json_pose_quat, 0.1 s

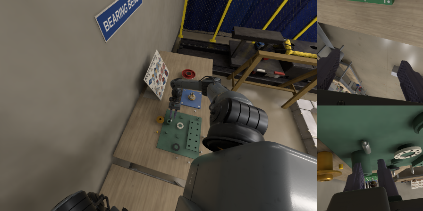R 229 -448 925, -16 69 -71, -97 -22 0, 25. L 200 188 1239, -53 37 -76, -15 -93 -35, 94. Base. Head -66 60. Camera 187 -61 1765, 20 -45 -87, -91 -41 0
{"right": {"position": [0.229, -0.448, 0.925], "rotation": [0.239, -0.723, 0.575, 0.299], "gripper": 0.025}, "left": {"position": [0.200, 0.188, 1.239], "rotation": [0.192, -0.938, 0.022, 0.288], "gripper": 0.094}, "base": [0.000, 0.000, 0.000], "head": [-1.150, 1.052]}

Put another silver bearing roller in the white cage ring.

{"right": {"position": [0.230, -0.449, 0.910], "rotation": [0.239, -0.723, 0.576, 0.299]}, "left": {"position": [0.200, 0.189, 1.239]}, "head": [-1.149, 1.051]}
